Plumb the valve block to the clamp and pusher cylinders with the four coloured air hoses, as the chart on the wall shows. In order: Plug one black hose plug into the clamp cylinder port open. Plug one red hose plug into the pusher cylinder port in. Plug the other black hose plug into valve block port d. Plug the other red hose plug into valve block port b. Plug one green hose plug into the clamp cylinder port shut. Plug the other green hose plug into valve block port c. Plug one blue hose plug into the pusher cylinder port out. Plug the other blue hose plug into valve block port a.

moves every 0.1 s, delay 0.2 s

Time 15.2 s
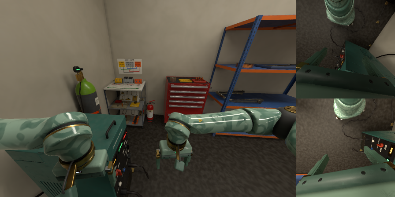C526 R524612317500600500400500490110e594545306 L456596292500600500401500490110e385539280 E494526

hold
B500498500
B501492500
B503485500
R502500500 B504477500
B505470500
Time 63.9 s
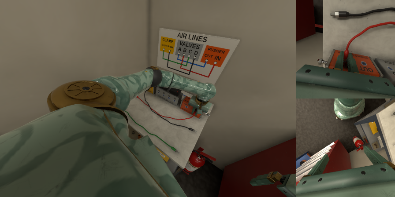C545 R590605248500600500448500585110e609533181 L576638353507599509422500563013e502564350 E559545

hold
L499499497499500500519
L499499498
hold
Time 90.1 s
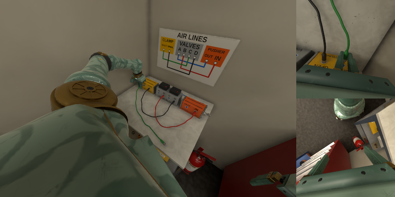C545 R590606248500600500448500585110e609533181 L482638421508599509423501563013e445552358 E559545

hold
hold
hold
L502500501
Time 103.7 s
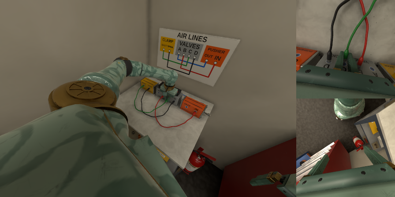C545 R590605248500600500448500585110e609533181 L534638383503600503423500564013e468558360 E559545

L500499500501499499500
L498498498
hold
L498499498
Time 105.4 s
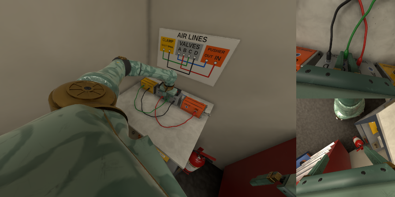C545 R590605248500600500448500585110e609533181 L533637383504600504422500563013e466557360 E559545

L501500501
L501500502
L501500502
L501499502
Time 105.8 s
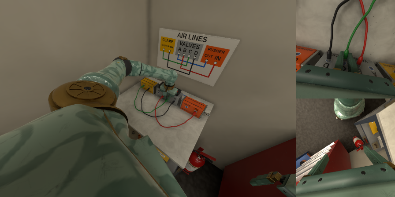C545 R590605248500600500448500585110e609533181 L533637384504600504422500563013e467557360 E559545

L501499502
hold
L501499501501500500500
hold
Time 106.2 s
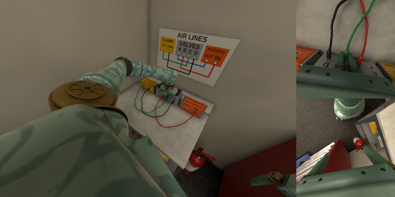C545 R590605248500600500448500585110e609533181 L534638384503600503423500563013e468558360 E559545

L501499502
hold
hold
hold
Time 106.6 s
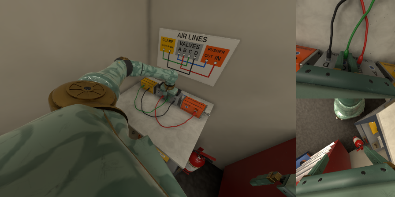C545 R590605248500600500448500585110e609533181 L534638385503600504423500563013e468558360 E559545

hold
L502499502
hold
L500500502
hold
L500500502
hold
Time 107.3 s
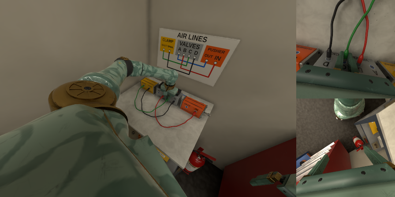C545 R590605248500600500448500585110e609533181 L534638385503600504423500563013e468558360 E559545

L501500502
L501500502500500500500
L502500502499500500500
L502500503
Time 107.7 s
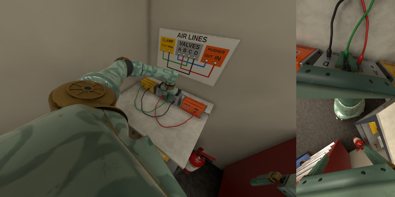C545 R590605249500600500448500585110e609533181 L535638385503600504423500564013e469558360 E559545

L502500503500500500500
L503500504
L503500504500500500500
hold
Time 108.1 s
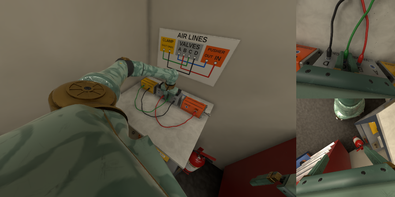C545 R590605249500600500448500585110e609533181 L535638386503600502423501564013e470558360 E559545

L503499504500500500500
L503499504500500500500
L504500504500500500500
L504500504500500500500
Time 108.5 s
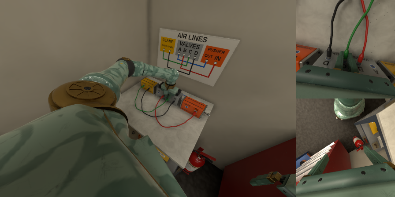C545 R590605249500600500448500585110e609533181 L535637386502600501423501564013e471558360 E559545

L504500504499500500500
L503499503499500500500
L503499503
L503500503500499500500
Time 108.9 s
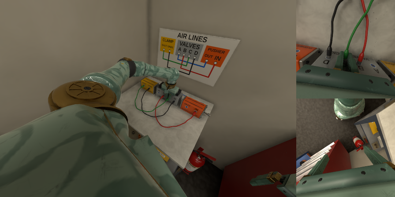C545 R590605249500600500448500585110e609533181 L536637386501600500423501564013e472559360 E559545

L503500504500499500500
L503499504499500501500
L504499505
hold
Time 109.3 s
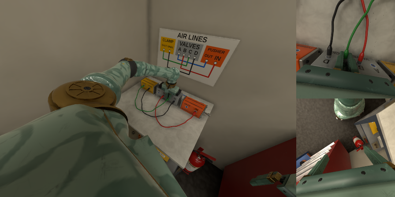C545 R590605249500600500448500585110e609533181 L536637387500600498423501564014e474559360 E559545

L504499505500500499500
L504499505499500500500
L501501501501500500500
hold
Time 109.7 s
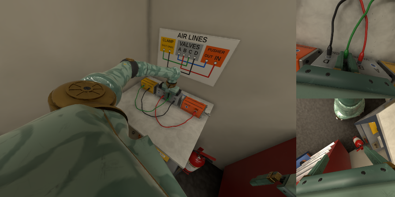C545 R590605249500600500448500585110e609533181 L536637387498600496423501564014e475559360 E559545

hold
hold
hold
L500500500
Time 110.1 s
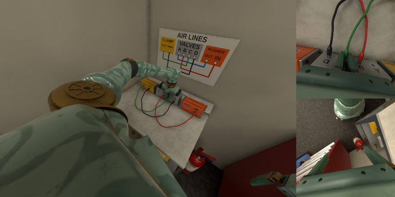C545 R590605249500600500448500585110e609533181 L536637386498600497423500564013e475559360 E559545

L500501499
L499501498
L498501497
hold
hold
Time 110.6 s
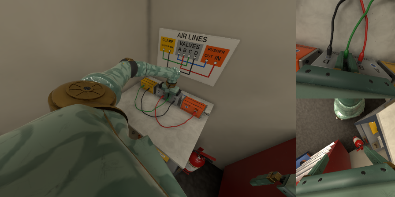C545 R590605248500600500448500585110e609533181 L535637386498600497423500564013e474559360 E559545

hold
L499501498499500501518
hold
L500500499499500500500
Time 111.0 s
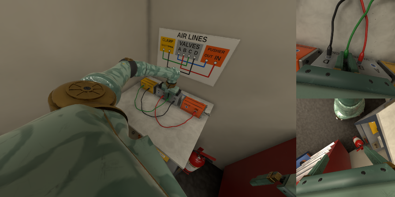C545 R590605248500600500448500585110e608533181 L535637386498600497423500564015e473559360 E559545

L499498499
L494490493
L489479484
L491467472500503500500
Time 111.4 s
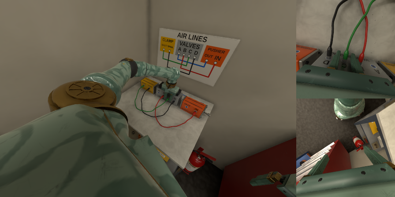C545 R590605248500600500448500585110e608533181 L535637385498600496423501564031e474559360 E559545

L498458463500505500500
L511456461500507500500
L522457462499509501500
L527457462499510501500
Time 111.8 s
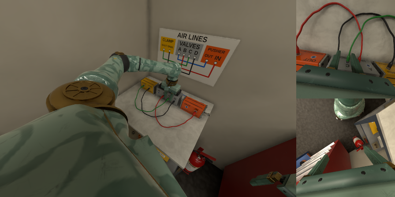C545 R590605248500600500448500585110e609533181 L533623373498600497426501567031e465553361 E559545

L527456462499510501500
L526455462500510501500
L526457462500509500500
L526465459500508500500
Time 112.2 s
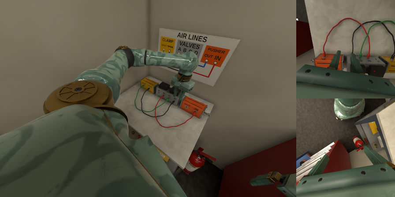C545 R590605248500600500448500585110e609533181 L544604357497600497436500577031e472547361 E559545

L524475457499507501500
L519486461499505501500
L513495470500503500500
L506499483
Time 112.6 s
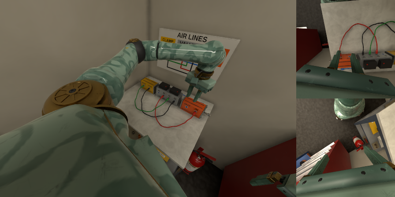C545 R590605248500600500448500585110e609533181 L555591340496600498445500584031e485540360 E559545

hold
hold
hold
B499499500
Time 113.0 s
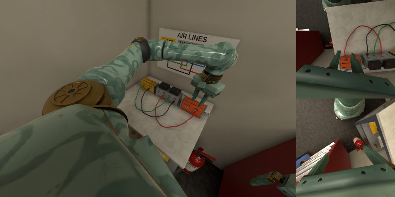C545 R590605248500600500448500585110e609533181 L557591334496600498447500585031e490538358 E559545

B493496496
B482490489
B473486483
B472485483
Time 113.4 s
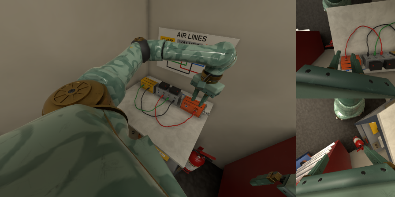C545 R589606248500600499448500585110e609533181 L557591334496600497447500585031e490538358 E559545

B478488487
B490495493
B501500494
B509502490
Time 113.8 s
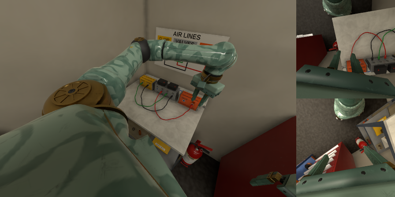C545 R590605249500600500448500585110e610533183 L557590335497600498447500585031e491539360 E559545

B514503483
B518503478
B521504474
B523504472
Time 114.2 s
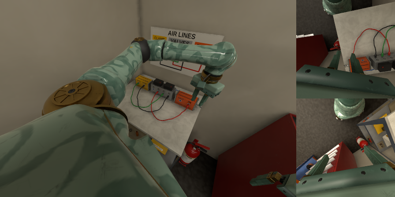C545 R590605248500600500448500585110e608533181 L557591334497600498447500585031e488538358 E559545

B523504472
B521504474
B518504478
B514503484
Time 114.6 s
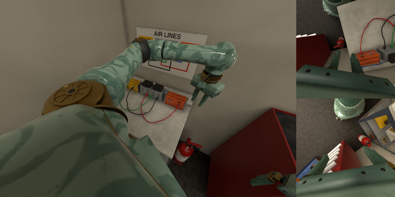C545 R590605248500600500448500585110e608533181 L557591334496600498447500585031e488538357 E559545

B508502491
hold
hold
hold
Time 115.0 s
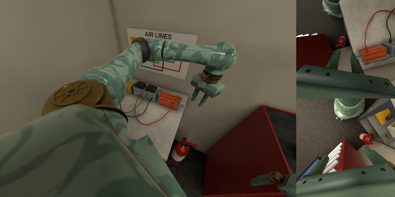C545 R590605248500600500448500585110e608533180 L557591334496600498447500585031e490538358 E559545

hold
hold
R500501500 L500501500
R499506499e501505501 L499506499e500503501
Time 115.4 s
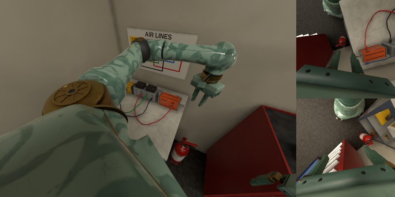C545 R590605248500600500448500585110e608533181 L557591334496600498447500585031e490538358 E559545

R499514500e502513501 L500514500e501507502
R500521500e504519502 L500521500e501513502
R501524500e504521502 L501524500e502516503
R500526499e505523502 L500526499e502519503
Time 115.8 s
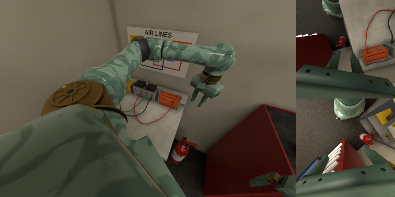C545 R589606248500600500448500585110e608532181 L556591334496600498447500585031e490537358 E559545

R500523500e505523502 L500522500e502519504
R500521500e505522502 L499521500e502519504
R500521500e505522502 L499522500e502520504
R500523500e505523502 L499523500e502521504
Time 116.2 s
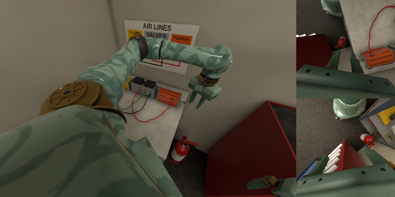C545 R586607246500600500448500585110e608532180 L554592332497600498447500585031e488535358 E559545

R499521500e505522502 L500520500e502519504
R499518500e505520502 L500518500e502517504
R499518499e506520501 L499518499e502517504
R500515499e506519501 L499515499e502516504
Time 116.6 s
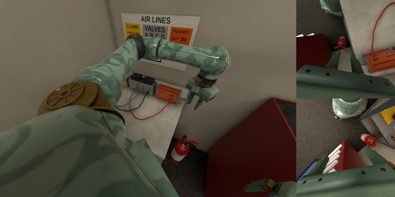C545 R583607245500600500448500585110e607532179 L551593331497600498447500585031e485534358 E559545

R500509499e504513501 L499509500
Re501503500 L499501500
hold
hold
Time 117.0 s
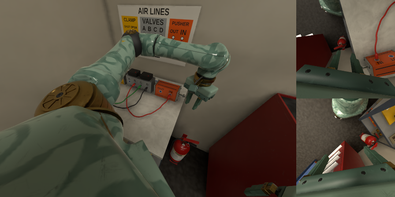C545 R580604243500600500448500585110e606531177 L548590329497600498447500585031e482532358 E559545

hold
hold
R499500500 L500489505
L500476512500501500505
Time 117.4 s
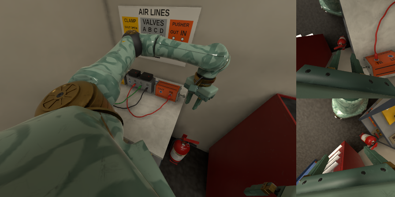C545 R581605243500600500448500585110e606532178 L548590329496600498447500585031e483532358 E559545

L500468525500506500500
L501468537501513500500
L501480548502521500500
L500493553503527500500
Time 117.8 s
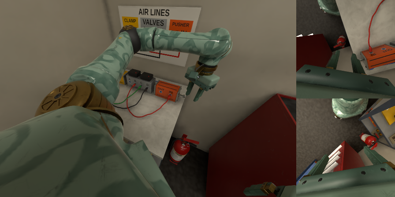C545 R581605243500600500448500585110e606532178 L548580337497600498452500588036e481529358 E559545

L500499555503529499500
L501499555503530499504
L501499556503530499500
L502501558503530499503
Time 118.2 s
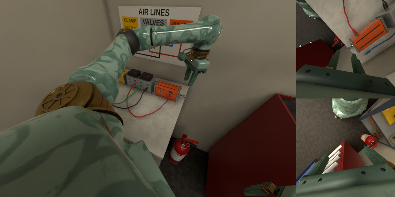C545 R581605243500600500448500585110e606532178 L549576359498600502489498599038e478531359 E559545

L502505556503529498500
L503512552503528498500
L504530540502520499500
L505548527502511499500
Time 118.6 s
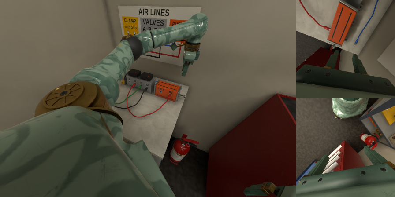C545 R581605243500600500448500585110e606532178 L549577383501600505532495595043e480536359 E559545

L506556516
L505554510
L504543506
L503530503
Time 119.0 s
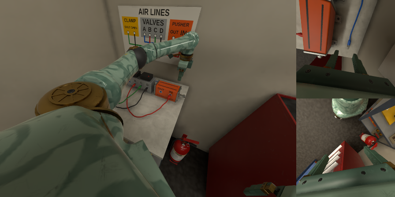C545 R581605243500600500448500585110e606532178 L552597393503600505545494589043e485546358 E559545

L502517501
hold
L500500500
hold
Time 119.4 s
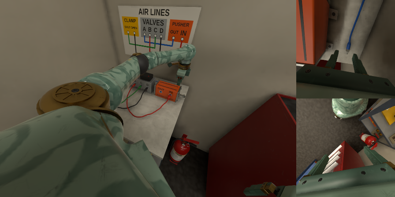C545 R581605243500600500448500585110e606532178 L553607395503600506545493589043e487552357 E559545

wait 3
L496510502496500497505
L492519504492499494500
L492521505492498494500
L494517504494498495497
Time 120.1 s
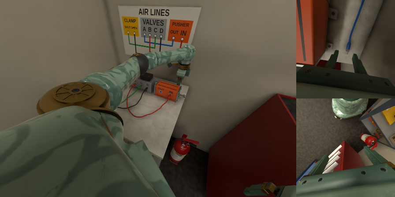C545 R581605243500600500448500585110e606532178 L552609395505600504545494589043e487553357 E559545

L497512502496499497500
L497508501498500498500
L498505500499500499500
L499503499
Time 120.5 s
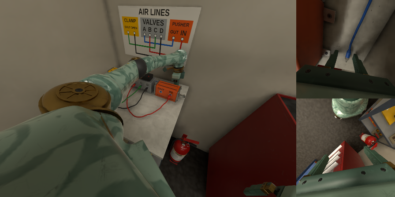C545 R581605243500600500448500585110e606532178 L550617397512599495543500590045e485557356 E559545

L500501499
hold
hold
L500500500500500500460
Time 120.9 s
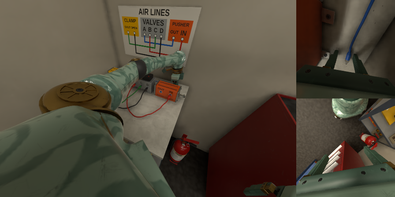C545 R581605243500600500448500585110e606532178 L549618397513599494543500590045e485558356 E559545

L500500500500500500460
L499500500500500500460
L499500500500500500487
hold
hold
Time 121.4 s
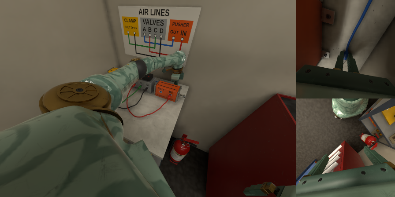C545 R581605243500600500448500585110e606532178 L549618397513599494543500590013e485558356 E559545

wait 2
L498486498
L497472497
L496460496
L496454496e491478505
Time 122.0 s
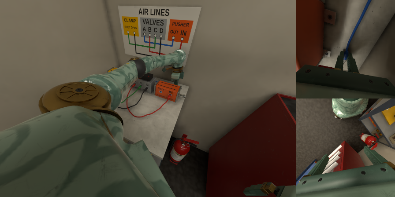C545 R581605243500600500448500585110e606532178 L549615396513599494542500591012e484557357 E559545

L497450496500500499500
L498449496500499498500
L498447495501497494500
L498445496502495489500
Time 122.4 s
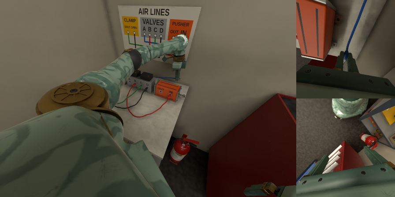C545 R581605243500600500448500585110e606532178 L548595395514599495542499591012e479549359 E559545

L499441497504494483500
L500438497506493479500
L499437498507493478500
L497437498507493478500
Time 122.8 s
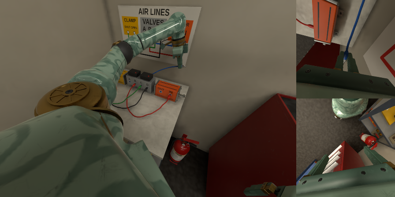C545 R581605243500600500448500585110e606532178 L547571394533594502534486593012e470542360 E559545

L497436499509494479500
L497438499510496480500
L497437499511497480500
L496437499512497481500e484491497
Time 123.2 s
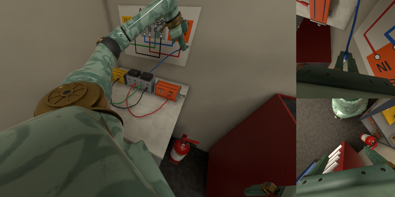C545 R581605243500600500448500585110e606532178 L547544393559579517517467593012e457538360 E559545

L494436499513498481500
L491439499514499482500
L481447504516500482500
L471456509518501483500
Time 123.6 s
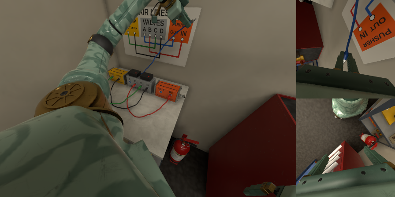C545 R581605243500600500448500585110e606532178 L545518393577555532502448585012e451535359 E559545

L460469514518502485500
L453479516519503486500
L450485517519505488500
L448487517519506490500e455504474
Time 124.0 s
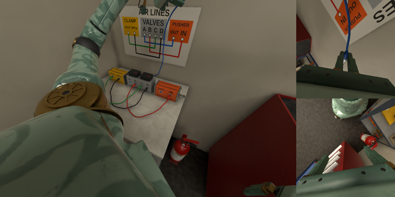C545 R581605243500600500448500585110e606532178 L531501397587526541489429569012e438536355 E559545

L447486518519506492500e467507478
L449483517519505494500
L456474514517505496500
L467466509513505498500
